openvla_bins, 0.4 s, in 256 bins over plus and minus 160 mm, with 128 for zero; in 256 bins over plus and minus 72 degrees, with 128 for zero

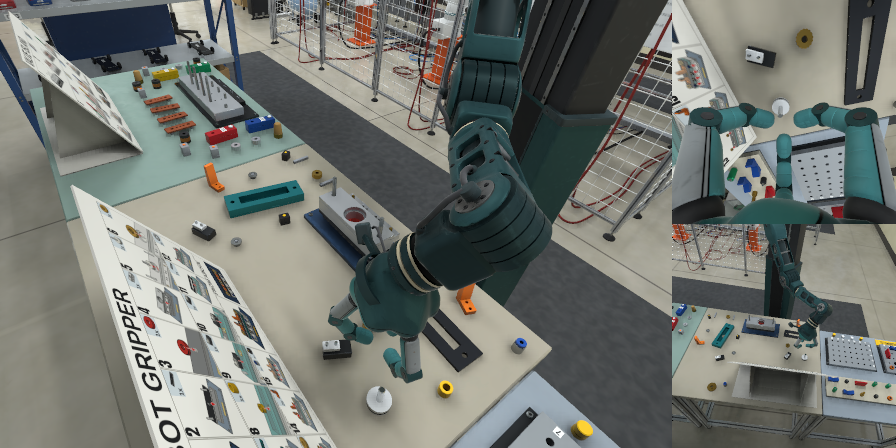R 61 157 484, -4 73 69, 98 15 -10, 26, tips 0 -21 136, 18 11 136, -18 11 136. Base. Camera 551, 4 -73 -68

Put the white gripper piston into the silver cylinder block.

131 156 122 130 95 97 44 128 128 128 128 128 128 128 128 128 128 128 128
